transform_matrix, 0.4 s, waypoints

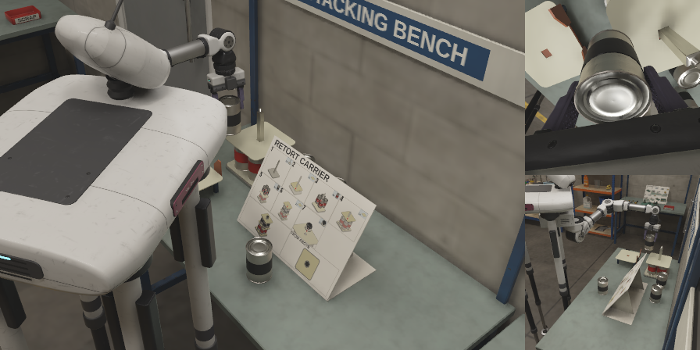R 809 16 1076, -10 -10 -99, 71 -71 0, 73. Base. Camera -739 -572 2040, 77 24 -60, 29 -96 0
matrix: 0.701 0.706 -0.100 0.809 0.698 -0.709 -0.101 0.016 -0.142 0.001 -0.990 1.076; gripper: 0.073
base: 0.000 0.000 0.000

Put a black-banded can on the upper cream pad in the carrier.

matrix: 0.580 0.810 -0.083 0.862 0.803 -0.586 -0.107 -0.003 -0.135 -0.004 -0.991 1.042; gripper: 0.063
